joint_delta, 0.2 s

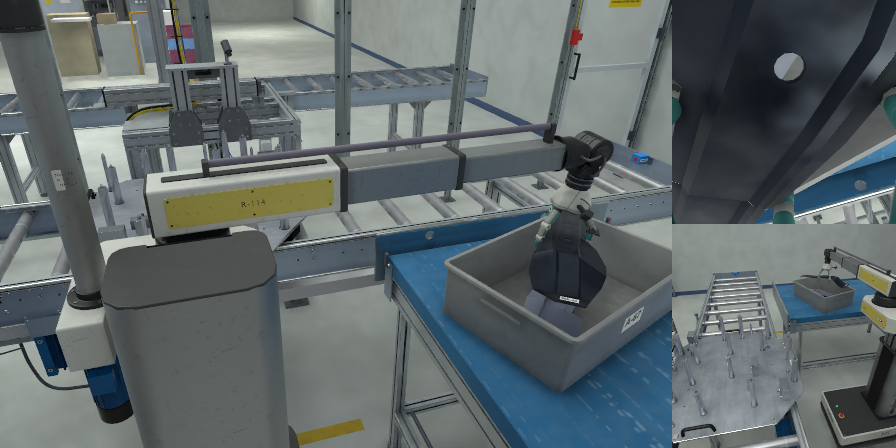R joints 89 241 241 4 -96 -131, 87 -898 254, 6 10 -99, 73 67 11, 116, tips 0 -68 147, 57 33 149, -55 32 148. Torso joints 897. Camera -822 -36 890, 85 -24 -47, -28 -96 0

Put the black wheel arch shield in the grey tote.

R500500500501499500485t500513502i499491501m501490501 T472
